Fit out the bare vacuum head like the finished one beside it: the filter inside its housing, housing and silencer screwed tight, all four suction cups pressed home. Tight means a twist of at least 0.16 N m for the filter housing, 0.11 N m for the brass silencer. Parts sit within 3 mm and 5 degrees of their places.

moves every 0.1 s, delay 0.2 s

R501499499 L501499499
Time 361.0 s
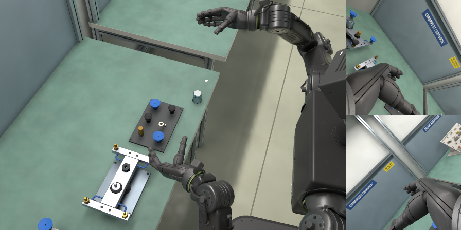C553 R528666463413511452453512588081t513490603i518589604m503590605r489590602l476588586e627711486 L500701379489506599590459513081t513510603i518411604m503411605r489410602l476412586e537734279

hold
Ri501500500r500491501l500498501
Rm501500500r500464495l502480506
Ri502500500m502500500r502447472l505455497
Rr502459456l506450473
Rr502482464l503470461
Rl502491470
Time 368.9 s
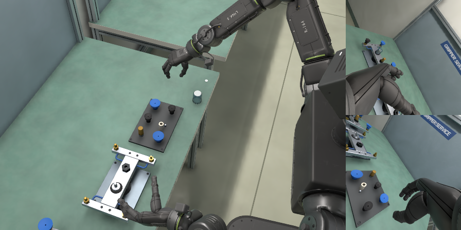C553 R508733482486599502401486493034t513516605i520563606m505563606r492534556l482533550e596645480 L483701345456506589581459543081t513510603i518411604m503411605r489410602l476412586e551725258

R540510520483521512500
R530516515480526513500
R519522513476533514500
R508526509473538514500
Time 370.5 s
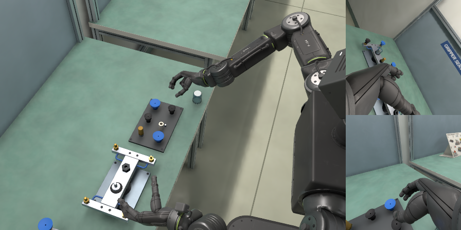C553 R503749468436570468459504591034t513516605i520563606m505563606r492534556l482533550e602694492 L483701345456507589580459543081t513510603i518411604m503411605r489410602l476412586e551726258

R486483476502503501500e467485496
R489484482503502501500e473484496
R492485486503502501500e478486496
R495488490503502501500e482488496
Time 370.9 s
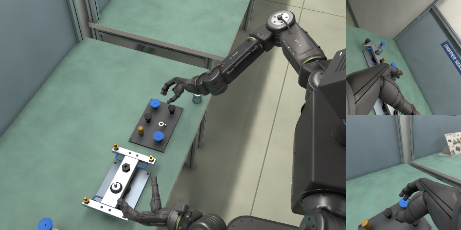C553 R497744458434569471463504593034t513516605i520563606m505563606r492534556l482533550e592690491 L483701345456507589580459543081t513510603i518411604m503411605r489410602l476412586e551726258

R498491494e488491497
R499495497
hold
hold
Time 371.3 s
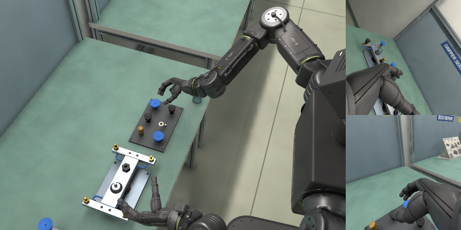C553 R495741455433570474465501594034t513516605i520563606m505563606r492534556l482533550e587687490 L483701345456507589580459543081t513510603i518411604m503411605r489410602l476412586e551726258

hold
R499511499500501502500
R497523498499503505500
R495536498498505507500e488529494
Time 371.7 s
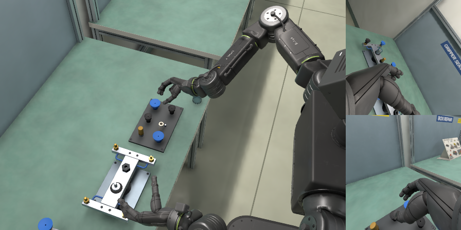C553 R495741455433569475465500594034t513516605i520563606m505563606r492534556l482533550e587687489 L483701345456507589581459543081t513510603i518411604m503411605r489410602l476412586e550726258

R494543497498506508500e489540492
R494542498498506508500e489541490
R496536498498505507500e493536491
R498523498499503505500e495524493
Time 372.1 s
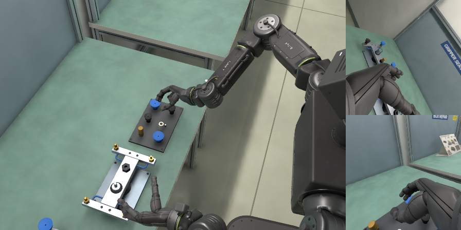C553 R492753455426564477470500595034t513516605i520563606m505563606r492534556l482533550e583697487 L483701345456507589580459543081t513510603i518411604m503411605r489410602l476412586e551725258

R500512499
hold
hold
hold
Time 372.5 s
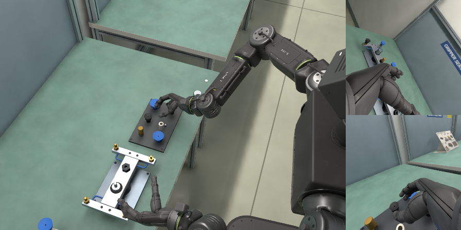C553 R491759454423560478473500596034t513516605i520563606m505563606r492534556l482533550e582703486 L483701345456507589581459543081t513510603i518411604m503411605r489410602l476412586e551726258

R503505491e498509497
R506511483e497517494
R507520479499500500500e497525491
R507526480e498529489
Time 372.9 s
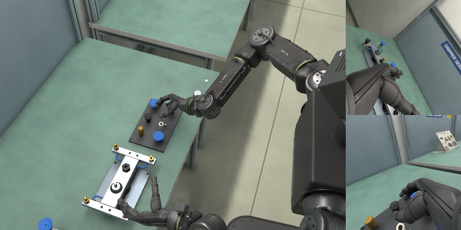C553 R492760452423560479473500596034t513516605i520563606m505563606r492534556l482533550e582705485 L483701345456507589581459543081t513510603i518411604m503411605r489410602l476412586e550726258

R505529487e500529489
R503526493e503526490
R502518497
R502510499
